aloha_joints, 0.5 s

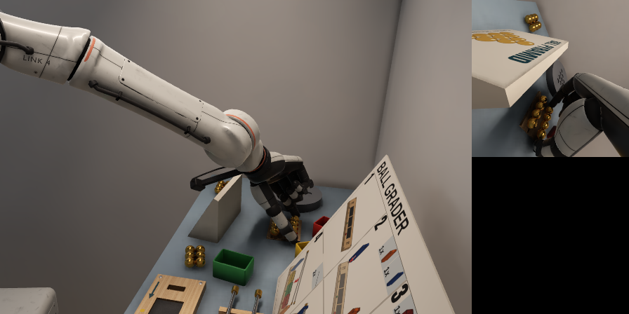R joints -18 15 106 44 24 -116, 685 254 24, 51 -14 -85, 26 97 0, 53, tips 22 15 177, 22 117 178, 9 62 105, -14 57 94, -30 55 85. Torso joints 312. Base. Camera 491 -522 484, 7 93 -37, 100 -7 3
[-0.316, 0.256, 1.856, 0.775, 0.418, -2.018, 0.39, 0.022, 0.015, 0.177, 0.022, 0.117, 0.178, 0.009, 0.062, 0.105, -0.014, 0.057, 0.094, -0.030, 0.055, 0.085, 0.312, 0.000, 0.000, 0.000]

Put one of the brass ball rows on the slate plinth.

[-0.316, 0.256, 1.856, 0.775, 0.418, -2.018, 0.24, 0.023, 0.034, 0.175, 0.023, 0.097, 0.176, 0.009, 0.061, 0.100, -0.014, 0.057, 0.090, -0.029, 0.055, 0.081, 0.313, 0.000, 0.000, 0.000]
